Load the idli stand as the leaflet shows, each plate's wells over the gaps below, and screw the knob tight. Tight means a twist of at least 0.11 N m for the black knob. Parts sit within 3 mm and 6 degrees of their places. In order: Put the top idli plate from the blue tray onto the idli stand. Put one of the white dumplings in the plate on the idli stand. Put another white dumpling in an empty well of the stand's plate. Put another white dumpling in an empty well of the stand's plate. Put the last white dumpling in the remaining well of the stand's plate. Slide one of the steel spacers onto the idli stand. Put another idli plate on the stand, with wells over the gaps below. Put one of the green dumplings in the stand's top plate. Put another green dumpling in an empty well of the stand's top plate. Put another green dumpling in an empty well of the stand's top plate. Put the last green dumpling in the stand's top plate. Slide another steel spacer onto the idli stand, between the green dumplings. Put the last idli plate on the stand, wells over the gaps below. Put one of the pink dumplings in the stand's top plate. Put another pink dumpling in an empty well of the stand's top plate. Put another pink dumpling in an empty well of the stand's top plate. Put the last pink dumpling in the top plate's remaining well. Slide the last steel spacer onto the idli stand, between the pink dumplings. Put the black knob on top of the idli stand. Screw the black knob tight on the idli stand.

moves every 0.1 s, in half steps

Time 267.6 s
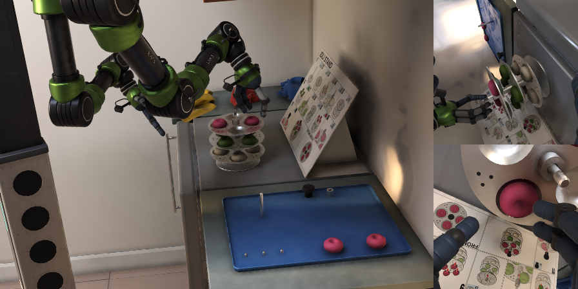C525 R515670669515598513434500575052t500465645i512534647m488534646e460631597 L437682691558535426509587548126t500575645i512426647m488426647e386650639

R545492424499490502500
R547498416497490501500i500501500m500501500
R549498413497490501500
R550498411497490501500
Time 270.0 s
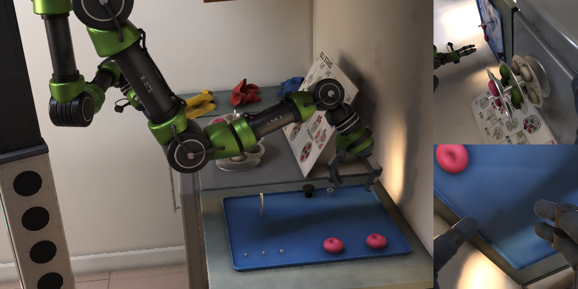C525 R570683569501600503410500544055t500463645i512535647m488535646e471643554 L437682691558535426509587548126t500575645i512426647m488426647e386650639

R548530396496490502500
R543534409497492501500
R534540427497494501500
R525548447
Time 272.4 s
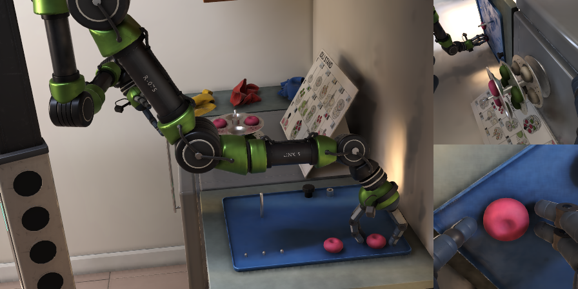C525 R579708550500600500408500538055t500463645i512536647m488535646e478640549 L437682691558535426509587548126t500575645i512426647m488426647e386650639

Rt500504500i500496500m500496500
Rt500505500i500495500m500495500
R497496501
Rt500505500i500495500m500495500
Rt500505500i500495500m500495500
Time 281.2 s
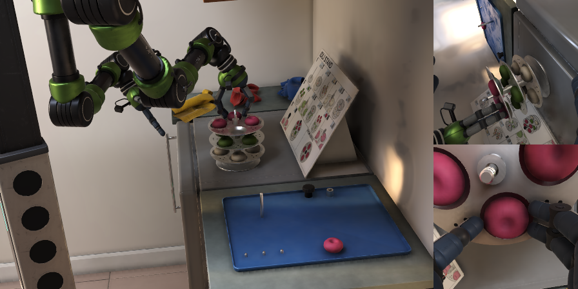C525 R499678686500600500400500508044t500469646i512530647m488529646e456626605 L437682691558535426509587548126t500575645i512426647m488426647e386650639

Rt500496500i500504500
Rt500497500i500503500
hold
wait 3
R499490497
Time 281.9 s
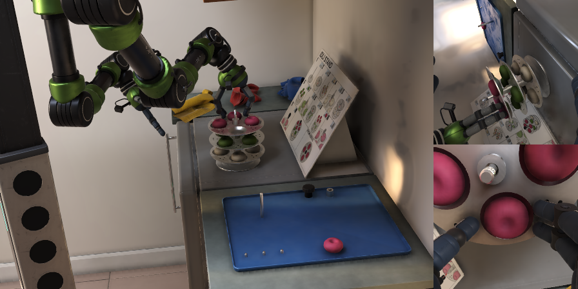C525 R499678686500600500400500508051t500465645i512534647m488534647e456626605 L437682691558535426509587548126t500575645i512426647m488426647e386650639

R500480496
R500462496
R501448494
R505436491
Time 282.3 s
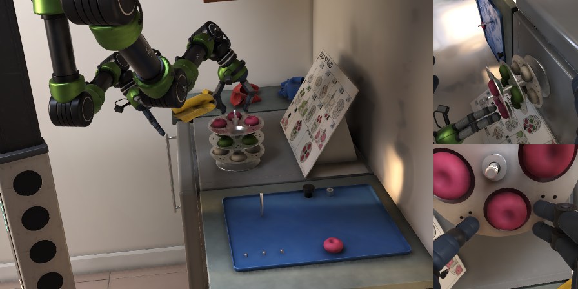C525 R499672686500600500400500508051t500465645i512534647m488534647e456626605 L437682691558535426509587548126t500575645i512426647m488426647e386650639

R509432485t500499500m500501500
R517440471
R524454456501502498500i500501500
R533468436
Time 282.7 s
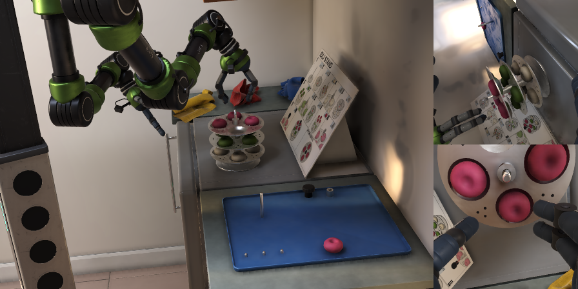C525 R502663682500600500400500509053t500465645i512534647m488534647e457627604 L437682691558535426509587548126t500575645i512426647m488426647e386650639

R540476421501504498500
R544486410498504499500
R546494404498504499500
R544502398498504499500
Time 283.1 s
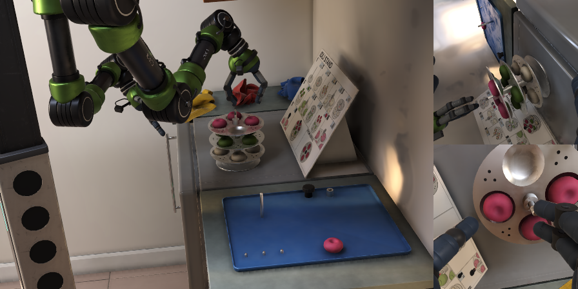C525 R509661668501600500401501511053t500465645i512535647m488534647e458632596 L437682691558535426509587548126t500575645i512426647m488426647e386650639

R546508392500504500500
R544514384500504500500
R545518378500504500500
R545522373500504500500
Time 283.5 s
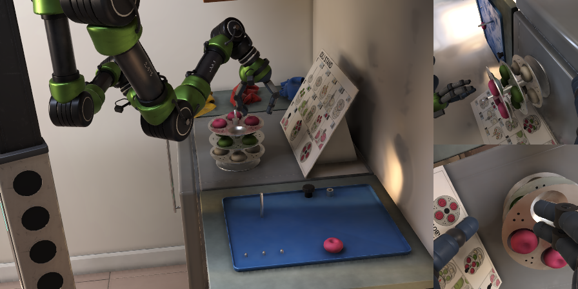C525 R516664651501600501401500513053t500465645i512535647m488534647e458639584 L437682691558535426509587548126t500575645i512426647m488426647e386650639

R546522372500504500500
R546524372498504499500
R546524372498504499500
R545524371498504499500
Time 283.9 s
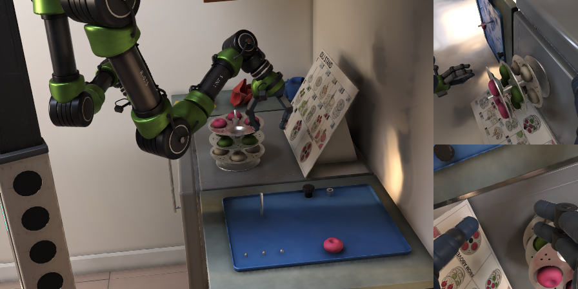C525 R524667631501600500401501515053t500465645i512535647m488534647e457644572 L437682691558535426509587548126t500575645i512426647m488426647e386650639

R545520371500504500500
R543520370500504500500
R543520370500504500500t500499500m500501500
R543522370498504499500
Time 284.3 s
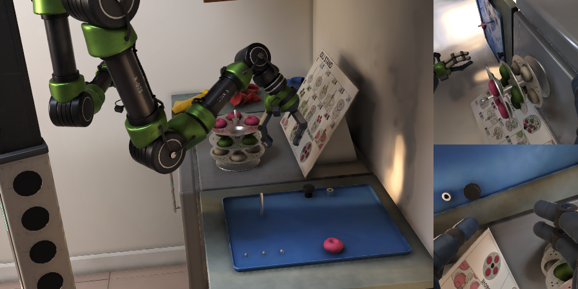C525 R531671611500600501401500517053t500464645i512535647m488535647e454647561 L437682691558535426509587548126t500575645i512426647m488426647e386650639

R543522372498504499500
R543522372498504499500
R544524375500504500500i500501500
R542530374500506500500
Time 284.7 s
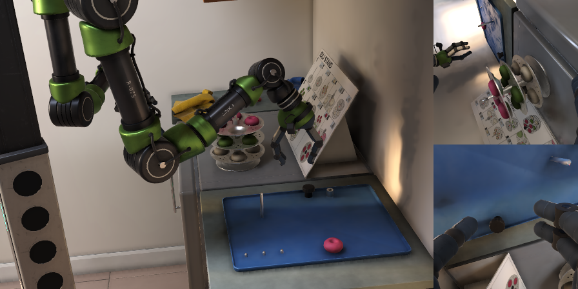C525 R538675592500600500402500519054t500464645i512535647m488535647e451648554 L437682691558535426509587548126t500575645i512426647m488426647e386650639

R543534372
R542536371498506499500
R542534371t500499500m500501500
R542532371499504497500
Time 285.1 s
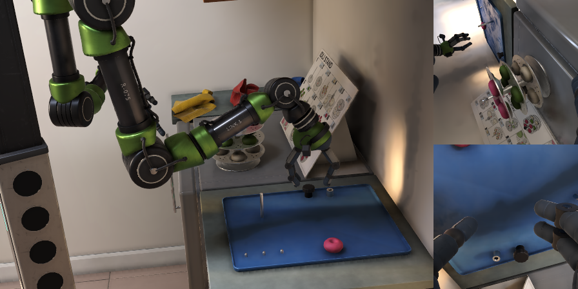C525 R545680572500600500402500522055t500464645i512535647m488535647e449649550 L437682691558535426509587548126t500575645i512426647m488426647e386650639

R542532374499504497500
R539534384
R535538398498504499500
R529546420
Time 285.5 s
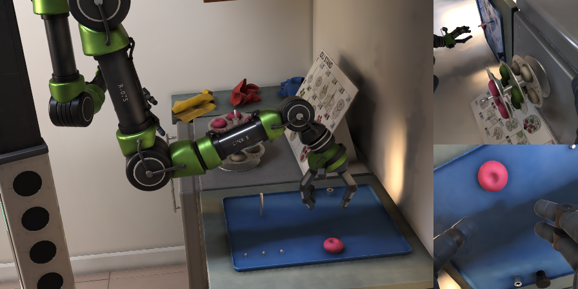C525 R551686554500600500403500523055t500463645i512535647m488536647e450649547 L437682691558535426509587548126t500575645i512426647m488426647e386650639

R522552439500504500500
R514558462
R506562478
R502560489
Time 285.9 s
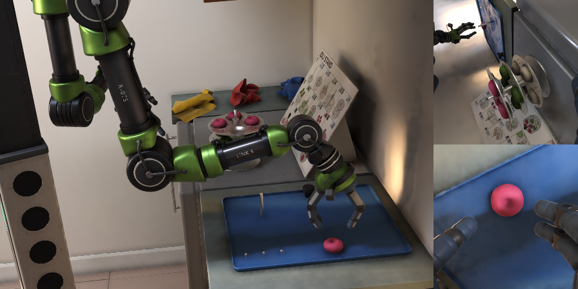C525 R554695548500600501403500525055t500463645i512535647m488536647e451649546 L437682691558535426509587548126t500575645i512426647m488426647e386650639

R499558495
R499554497
R498552499
R497544501
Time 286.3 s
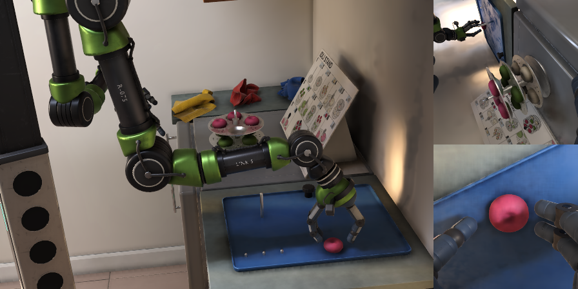C525 R554704548500600500403500525055t500463645i512535647m488536647e451649546 L437682691558535426509587548126t500575645i512426647m488426647e386650639

R497534501
R498522499
hold
hold
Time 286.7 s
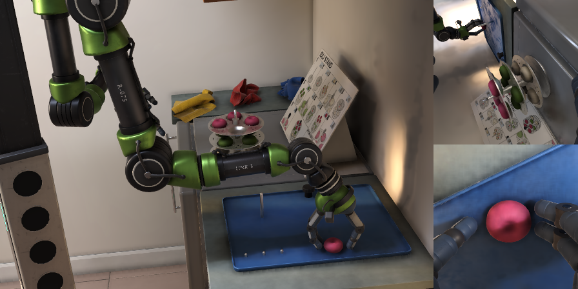C525 R554708548500600500403500525055t500463645i512535647m488536647e451649546 L437682691558535426509587548126t500575645i512426647m488426647e386650639

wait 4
R497498501
hold
hold
R497500505t500502500i500499500m500499500
R496500507t500504500i500497500m500497500
Rt500505500i500495500m500495500
